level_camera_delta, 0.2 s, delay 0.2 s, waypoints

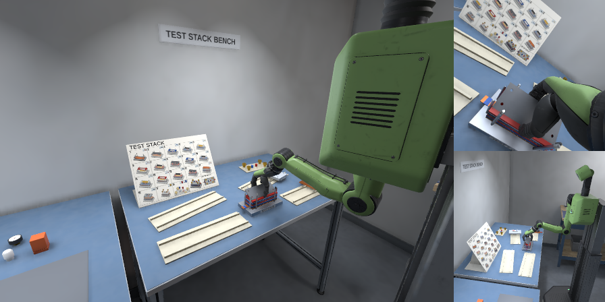R 156 485 838, 0 100 -1, -53 1 85, 49, tips 15 15 124, 23 79 126, 6 79 125, -10 41 61. Base. Camera 559, 0 32 95, 100 -1 0

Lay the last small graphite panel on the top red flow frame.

R500504500499500499525t501486500i500510500m500510500r500499504 B500500500
